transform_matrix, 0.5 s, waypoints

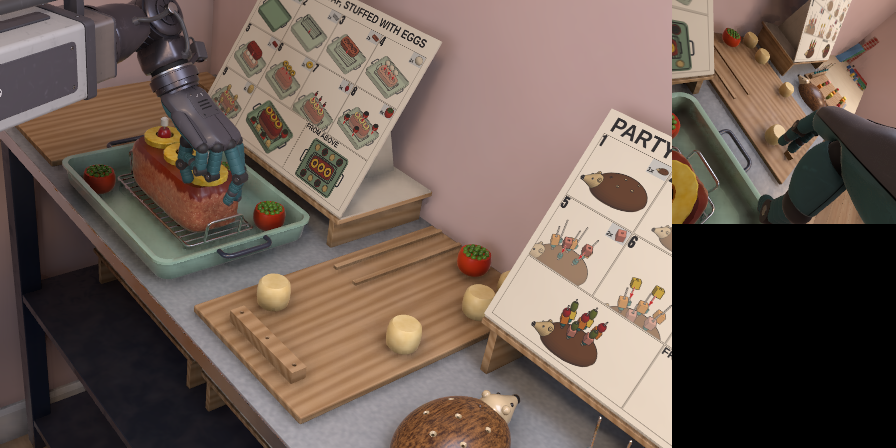R 549 131 144, -5 -1 -100, 42 -91 -1, 63, tips 15 9 122, 24 86 123, 7 86 122, -9 31 78, -18 32 70. Base. Camera 82 -802 731, 51 69 -52, 84 -53 12
matrix: 0.904 0.424 -0.052 0.549 0.424 -0.906 -0.014 0.131 -0.053 -0.009 -0.999 0.144; gripper: 0.063; thumb: 0.015 0.009 0.122; index: 0.024 0.086 0.123; middle: 0.007 0.086 0.122; ring: -0.009 0.031 0.078; little: -0.018 0.032 0.070
base: 0.000 0.000 0.000

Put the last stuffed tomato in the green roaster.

matrix: 0.856 0.515 -0.042 0.670 0.514 -0.857 -0.028 -0.037 -0.050 0.003 -0.999 0.141; gripper: 0.062; middle: 0.006 0.086 0.122; ring: -0.009 0.031 0.077; little: -0.018 0.033 0.070
